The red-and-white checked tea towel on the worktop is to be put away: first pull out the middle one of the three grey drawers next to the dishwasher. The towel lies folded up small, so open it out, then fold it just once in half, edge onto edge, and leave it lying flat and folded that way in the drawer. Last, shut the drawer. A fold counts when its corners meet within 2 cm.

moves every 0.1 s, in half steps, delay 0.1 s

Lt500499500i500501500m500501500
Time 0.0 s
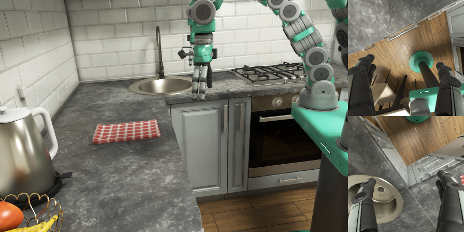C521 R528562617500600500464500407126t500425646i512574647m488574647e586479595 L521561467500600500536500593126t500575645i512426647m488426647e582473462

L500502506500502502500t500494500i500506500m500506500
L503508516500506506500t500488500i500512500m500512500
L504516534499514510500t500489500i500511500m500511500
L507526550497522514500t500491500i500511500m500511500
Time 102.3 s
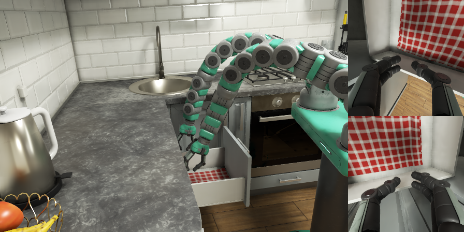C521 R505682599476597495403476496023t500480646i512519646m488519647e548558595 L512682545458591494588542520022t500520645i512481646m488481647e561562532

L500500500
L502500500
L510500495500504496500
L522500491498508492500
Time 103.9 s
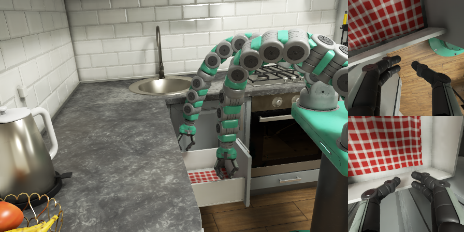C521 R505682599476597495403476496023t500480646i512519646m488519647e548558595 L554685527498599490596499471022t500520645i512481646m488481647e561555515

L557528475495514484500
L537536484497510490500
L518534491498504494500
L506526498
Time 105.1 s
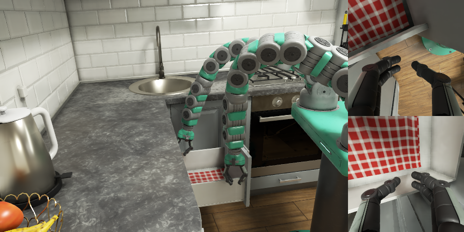C521 R498694596471595495405470496023t500480646i512519646m488519647e545570594 L560689525500600495595499470022t500520645i512481646m488481647e561558516

R455596485505504516500e486606465 L432476538513476521500
R451590491505504514500 L413486551509476522500
R455580491505506510500 L401496562507476524500
R453562493504506508500 L397506562505476526500
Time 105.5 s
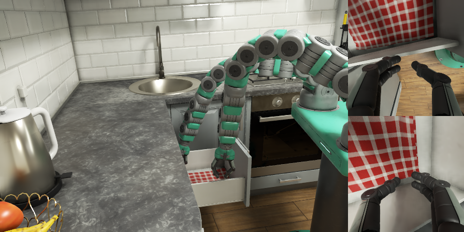C521 R490711594463593498407463498023t500480646i512519646m488519647e543587589 L545686533487599501598513485022t500520645i512481646m488481647e562555521

R459550492502506504500 L397514556504478528500
R468538494498502502500 L402532540501482526500
R476530493 L403548528501484526500
R484522497498498502500 L409562517501488524500
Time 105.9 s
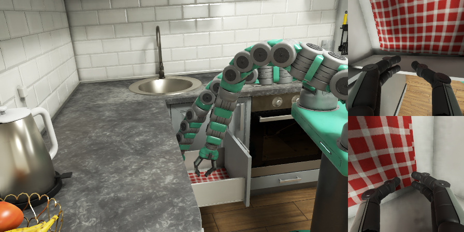C521 R483721593461592499408461500023t500480646i512519646m488519647e540601584 L523691542469595499595531501022t500520645i512481646m488481647e561562531

R494514496498496500500 L411566513499490524500
R498506500 L414570511499490524500e481606489
L416568509501490522500
L424568506501492518500
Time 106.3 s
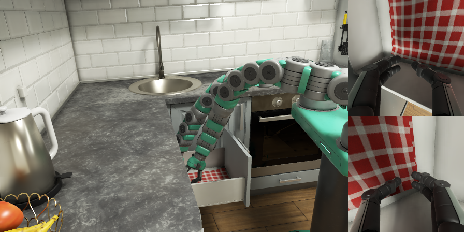C521 R482723593462592498408462499020t500482645i512519646m488519647e540605583 L504705544456589495589545508022t500520645i512481646m488481647e557582533

L434562504501496514500
Rt500496502 L446552497
L457548492
L470536494
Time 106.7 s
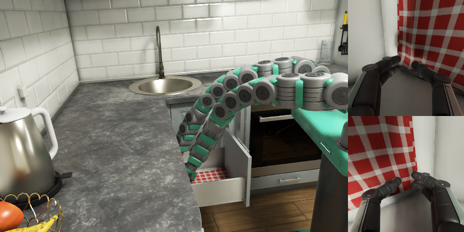C521 R482723593461592498408461499020t500482645i512519646m488519647e540605583 L491718545450586493585551511022t500520645i512481646m488481647e551604528

Rt500495502 L482530493500500502500
L488518497
L494512498
Rt500494502
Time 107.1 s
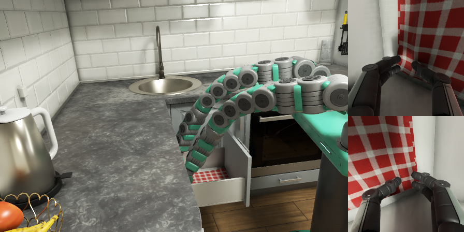C521 R481723593461592498408461499021t500482645i512519646m488519647e540605583 L488722544449586493585551511022t500520645i512481646m488481647e550609527

hold
hold
R496504498t500493502 L498502500
R492504500500498502500 L494502500t500502501
R486504501t500493502 L486502501
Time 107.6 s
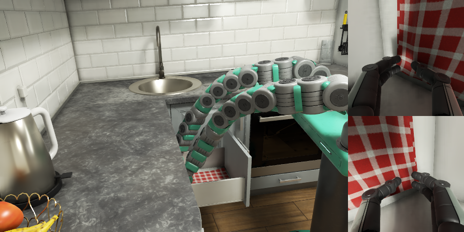C521 R481723593461592498408461499022t500481645i512519646m488519647e540605584 L488722544449586493585551511021t500519645i512481646m488481647e549609527

R480504501500496504500 L480502501
R474504500498494504500 L476502501t500502501
R472504502498494504500 L472502500
R472506502500494506500 L470500500t500504502
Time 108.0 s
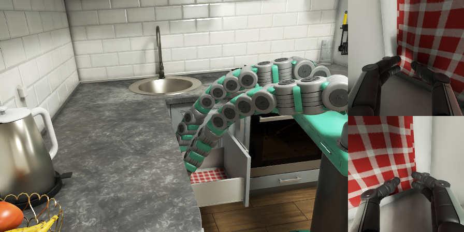C521 R477722593460591496409460496024t500478646i512519646m488519647e539607584 L484723544449586493585551511020t500518645i512481646m488481647e548612526

R476506501500494506500 L472500502
R482506501498496504500t500497502 L478502501
R486506501 L484502501t500504501
R492506500500498502500 Lt500505501
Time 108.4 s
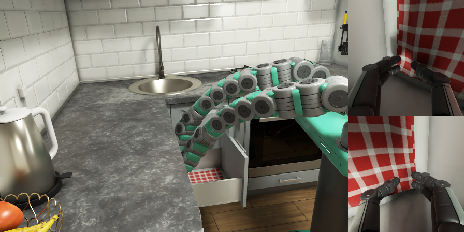C521 R473722593458591494410458493023t500479646i512519646m488519647e539609584 L480722545449586493585551511020t500519645i512481646m488481647e547613525

hold
hold
R500498500 L500496500
R502490502 L502486500
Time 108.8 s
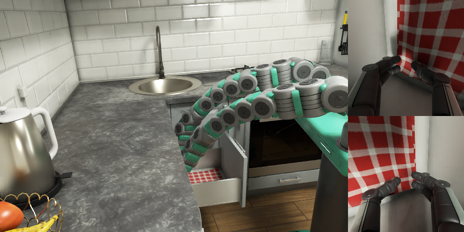C521 R472722593458590494410457493022t500480646i512519646m488519647e539610585 L478722545449586493585551511021t500519645i512481646m488481647e546614525

R508474502 L508472502t500504501
R514458501500500498500t500500499 L514458501t500499500
R526446502500500496500t500503498 L526444500502498498500t500497499
R540436506500502492500t500504498 L540438500502496494500
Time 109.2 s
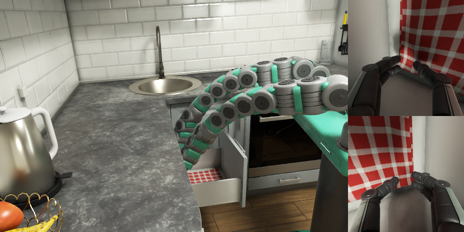C521 R474717594457590494410457493026t500476647i512519646m488519647e539603586 L480717545449586494585552511025t500523646i512481646m488481647e547607526

R551426509499502488500 L550428501502494494500
R561424509499502486500 L560426501504494492500
R565424512499502484500 L564422500504494492500
R563424510499502484500 L564424498502494492500
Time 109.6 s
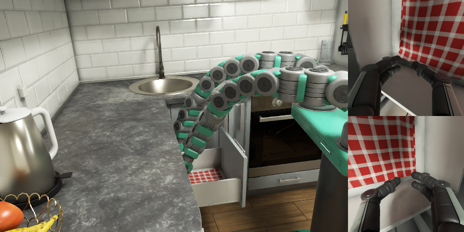C521 R484703595463593495407463494023t500480645i512519646m488519647e541584590 L491702545452587495586548515022t500521645i512481646m488481647e551587530

R561426511499502484500 L562428498502494492500
R555432511499502486500 L558432501502496492500
R543448510499500488500 L544450501502496494500
R529466508500500492500 L530466502502496494500
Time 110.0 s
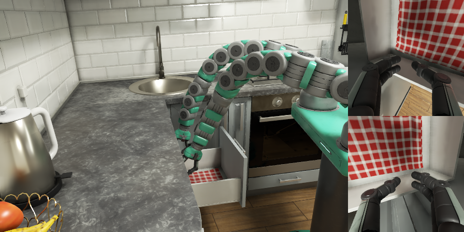C521 R497687597472596495404472495023t500480645i512519646m488519647e546565595 L504687545456590495588544518022t500520645i512481646m488481647e559568533

R514482505 L516484501
L504494500
hold
hold
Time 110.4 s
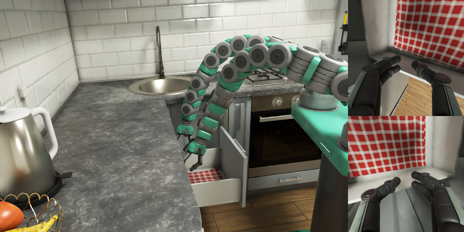C521 R501682598475597495403475495023t500480645i512519646m488519647e547559596 L508682545458591495588542520022t500520645i512481646m488481647e561563534

L504502500t500503500i500497500m500497500
L510504499498502498500t500508500i500491500m500491500
L516508501496506494500t500513500i500486500m500486500
L522512503495508490500t500516500i500483500m500483500
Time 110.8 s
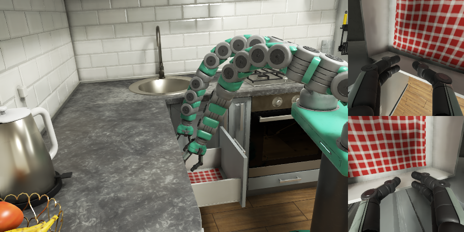C521 R501682598476597495403475495023t500480645i512519646m488519647e547559596 L509683545459591494589541519033t500526645i512476646m488476647e561563535

L526514502495508490500t500518500i500482500m500482500
L528514502495508490500t500518500i500482500m500482500
L528514502495508490500t500518500i500481500m500482500
L528514502495508490500t500518500i500481500m500482500
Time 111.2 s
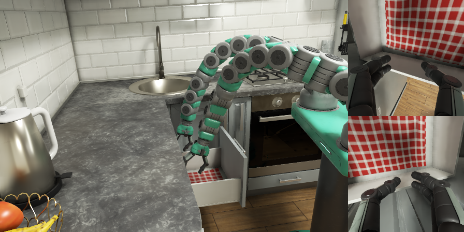C521 R501682598476597495403475495023t500480645i512519646m488519647e547559596 L514686546465593494593536513070t500544646i512457647m488457647e561563535

L528514502495508490500t500515500i500486500m500486500
L528514504495508488500m500491499
L528514502495508488500m500496499
L530516502495508490500
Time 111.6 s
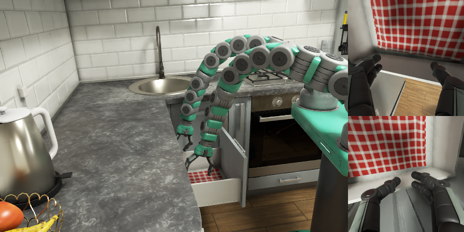C521 R501682598476597495403475495023t500480645i512519646m488519647e547559596 L520689546472596492596529506108t500563646i512439647m488439647e561565536

L530516502495508490500t500500499
L528518502495508490500
L528520500495506490500
L530522500496506492500
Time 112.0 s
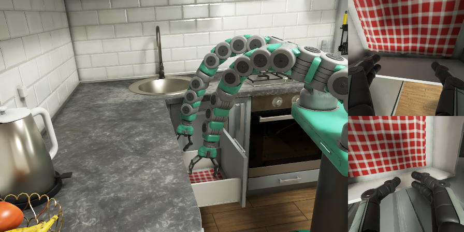C521 R501682598476597495403475495023t500480645i512519646m488519647e547559596 L527692547478597491598522499110t500564645i512438647m488437647e562567537

L528522502496506494500
L528522502496506494500
L528522502498504492500
L528522502498504492500
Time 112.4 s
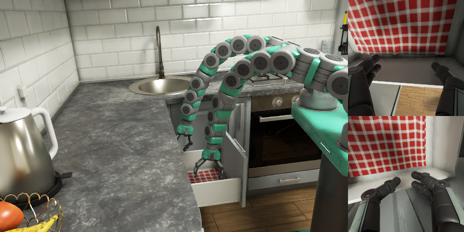C521 R501682598476597495403475495023t500480645i512519646m488519647e547559596 L534698547484598488599516494110t500564645i512438647m488437647e564571540

L528522502498506494500
L528520504498506494500
L526520504498506492500
L526522502498506492500
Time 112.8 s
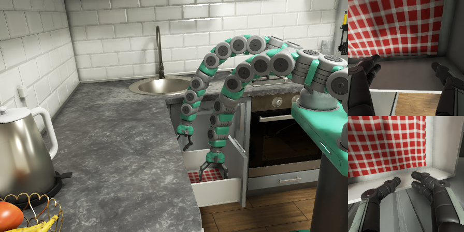C521 R501682598476597495403475495023t500480645i512519646m488519647e547559596 L540702548488598487599511491110t500564645i512438647m488437647e566574541

L526524502498504494500
L524524501498504496500
L520526499498504496500
L516528497
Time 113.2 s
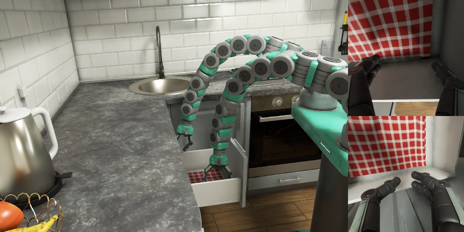C521 R501682598476597495403475495023t500480645i512519646m488519647e547559596 L545707548492599486599506487110t500564645i512438647m488437647e567579544

L512530495
L510530495
L508528496
L508526496
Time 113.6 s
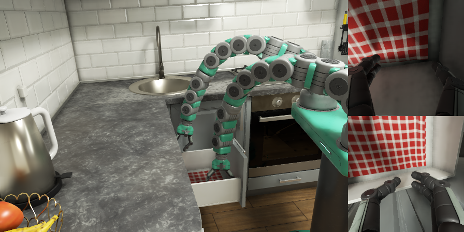C521 R501682598476597495403475495023t500480645i512519646m488519647e547559596 L548713547493599485599505486110t500564645i512438647m488437647e568584545

L506520496
L504514496
hold
L502502498
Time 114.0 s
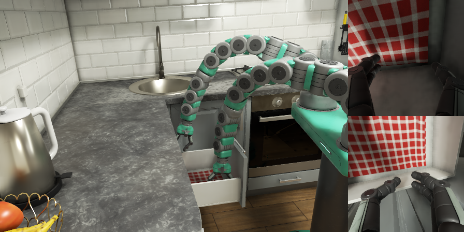C521 R501682598476597495403475495023t500480645i512519646m488519647e547559596 L549717547493599485599505486110t500564645i512438647m488437647e569588545

hold
hold
L502508500
L502516498
L502520498
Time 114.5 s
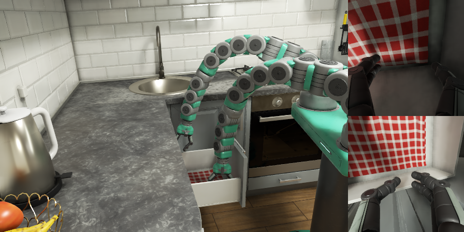C521 R501682598476597495403475495023t500480645i512519646m488519647e547559596 L549718547493599485599505486110t500564645i512438647m488437647e569589545

L502522498
L500518498
L498512500
L494506500
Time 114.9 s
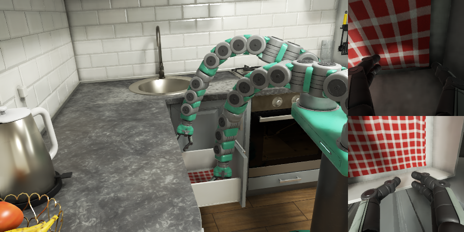C521 R501682598476597495403475495023t500480645i512519646m488519647e547559596 L550723546493599485599505486110t500564645i512438647m488437647e569593546

L492502500
L490498499
L490496501
L490494501
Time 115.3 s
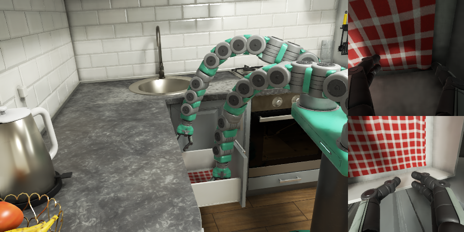C521 R501682598476597495403475495023t500480645i512519646m488519647e547559596 L548723546493599485599505486110t500564645i512438647m488437647e568594545

L490494501
L490494501
L492494500
L492494500
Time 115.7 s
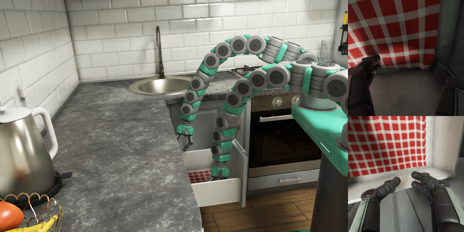C521 R501682598476597495403475495023t500480645i512519646m488519647e547559596 L546722546493599485599505486110t500564645i512438647m488437647e567593545

L490494501
L492494500
L494496500
hold
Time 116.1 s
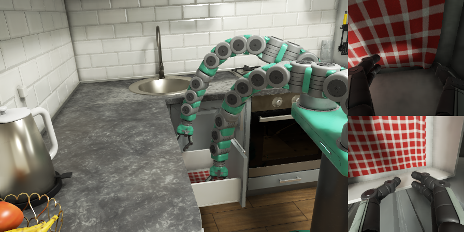C521 R501682598476597495403475495023t500480645i512519646m488519647e547559596 L545721546493599485599505486110t500564645i512438647m488437647e566592544

hold
hold
L500500504500504500500
L500500508500510500500
L501498510500518500500
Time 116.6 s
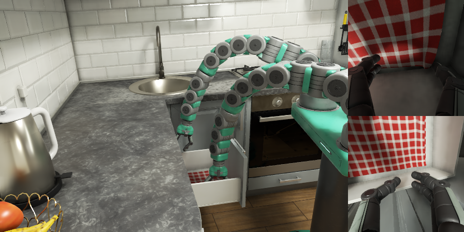C521 R501682598476597495403475495023t500480645i512519646m488519647e547559596 L544721546493599485599505485110t500564645i512438647m488437647e566592544

L501498512500524498500
L501500514500528498500
L501500516502530498500
L503498518502532498500
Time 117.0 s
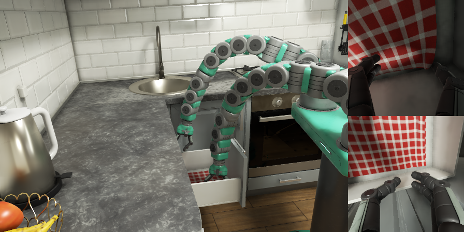C521 R501682598476597495403475495023t500480645i512519646m488519647e547559596 L544721549491599487595504469110t500564645i512438647m488437647e567592545

L505498514500532498500
L507500514500530500500
L505500512502526500500
L503498510502520498500
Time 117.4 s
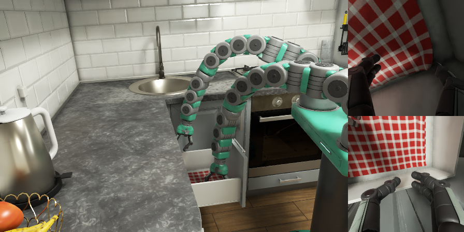C521 R501682598476597495403475495023t500480645i512519646m488519647e547559596 L545720552489599489585504448110t500564645i512438647m488437647e568592546

L502498508500514498500
hold
L500502500500502500500
hold
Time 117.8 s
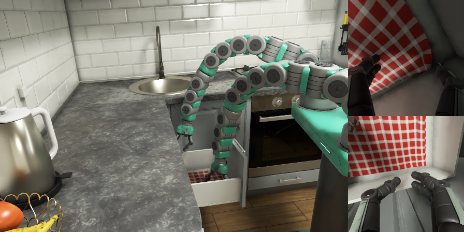C521 R501682598476597495403475495023t500480645i512519646m488519647e547559596 L546720554489599491579503439110t500564645i512438647m488437647e568591547

L500500500
hold
L500500502500502500500
L498498502500506500500
L496498504500510500500
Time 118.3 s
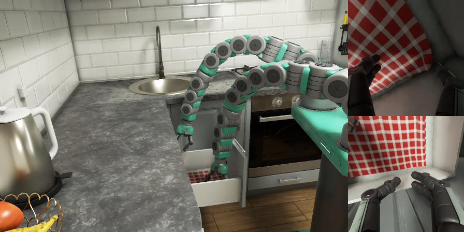C521 R501682598476597495403475495023t500480645i512519646m488519647e547559596 L546720554489599491578503438110t500564645i512438647m488437647e568591547

L496498508500514500500
L497496510500516500500
L496496508500516500500
L498498506500514500500
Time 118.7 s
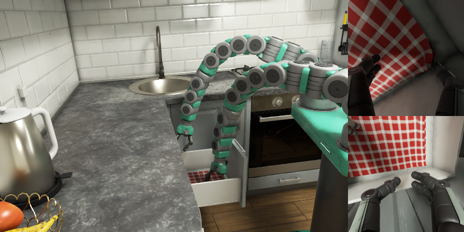C521 R501682598476597495403475495023t500480645i512519646m488519647e547559596 L545720556488599492572503431110t500564645i512438647m488437647e568591547

L498498504500510500500
hold
hold
hold
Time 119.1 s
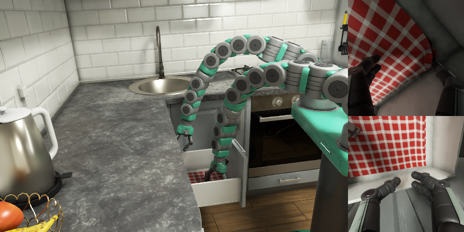C521 R501682598476597495403475495023t500480645i512519646m488519647e547559596 L544719557487599493567503426110t500564645i512438647m488437647e568591547

L500500500504500500500
L500498500508500502500
L500494498510500501500
L502494496514500501500
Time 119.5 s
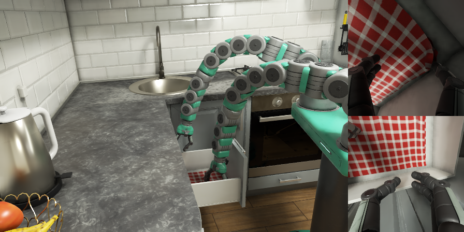C521 R501682598476597494403475495023t500480645i512519646m488519647e547559596 L544719557486599497567507426110t500564645i512438647m488437647e568590546

L500494498518500503500
L500492498518502505500
L500492500516502503500
L502494498512500501500
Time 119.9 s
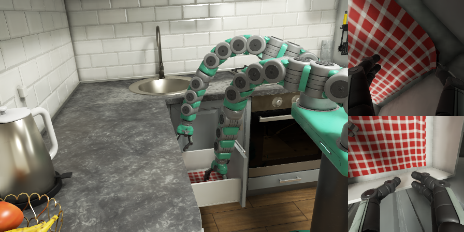C521 R501682598476597495403475495023t500480645i512519646m488519647e547559596 L544717556484598508566517427110t500564645i512438647m488437647e567587541

L500494498512500501500
L500496496510500501500
L498494498512500501500e504500472
L500494498514502501500e510504463
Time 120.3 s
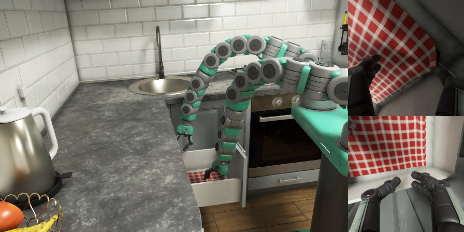C521 R501682598476597495403475495023t500480645i512519646m488519647e547559596 L544716557482597516566524428110t500564645i512438647m488437647e567587537

L502498494512502501500e512506461
L502498496510500499500e508506467
L502498500508500500500e505504478
Le501502490
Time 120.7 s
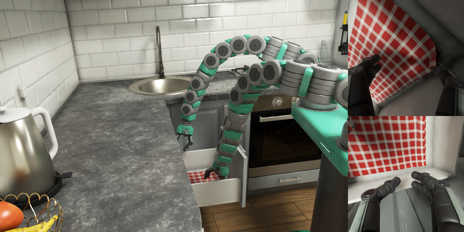C521 R501682598476597495403475495023t500480645i512519646m488519647e547559596 L544715556481595524565530430110t500564645i512438647m488437647e570587530

hold
hold
L502502498498498498500
L502504498494494498500
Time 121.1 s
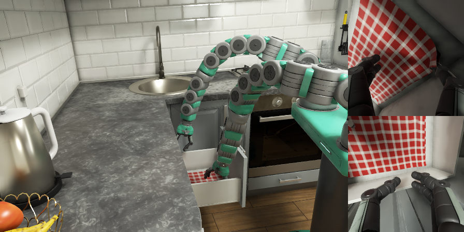C521 R501682598476597495403475495023t500480645i512519646m488519647e547559596 L545715556482595524566530431110t500564645i512438647m488437647e570588530

L502506498490490497500
L502506498488486497500
L502506498486486497500
L500506496488488497500
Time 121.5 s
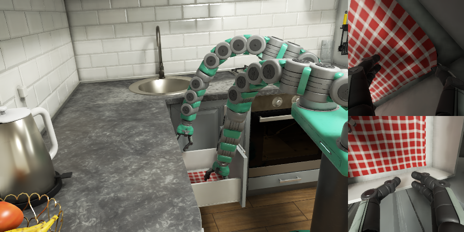C521 R501682598476597495403475495023t500480645i512519646m488519647e547559596 L545716555482597517571524434110t500564645i512438647m488437647e569587534

L502506496488490497500
L502504498490488497500
L504504496490486497500
L502506492490486497500
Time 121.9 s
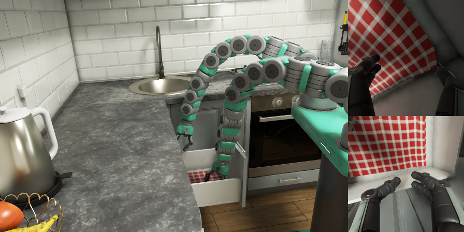C521 R501682598475597494403475495023t500480645i512519646m488519647e547559596 L545718554485599508577517439110t500564645i512438647m488437647e566587540

L500508494490486497500
L500510492490482497500
L503512490490482495500
L503514490492484494500
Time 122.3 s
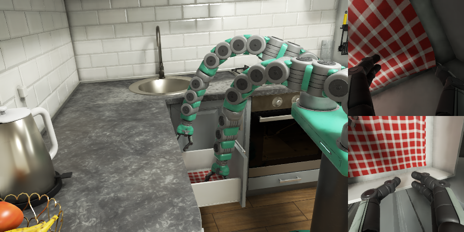C521 R501682598475597495403475496023t500480645i512519646m488519647e547559596 L546720552488599498586509449110t500564645i512438647m488437647e566589542

L504514494494490498500
L502514498498496500500
L500512502
L500510502
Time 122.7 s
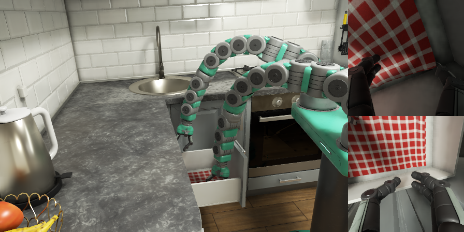C521 R501682598476597495403475495023t500480645i512519646m488519647e547559596 L547723551490599495588507453110t500564645i512438647m488437647e567592543

hold
hold
hold
L498500502
L494500504
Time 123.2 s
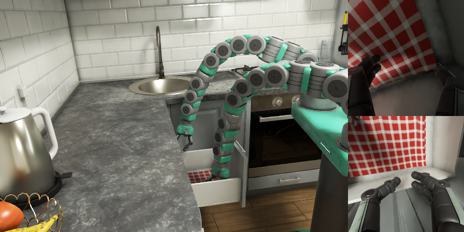C521 R501682598476597495403475495023t500480645i512519646m488519647e547559596 L547724551490599496588507453110t500564645i512438647m488437647e567593543

L492500506
L492498508500502500500
L492496508500504500500
L493496510500506500500
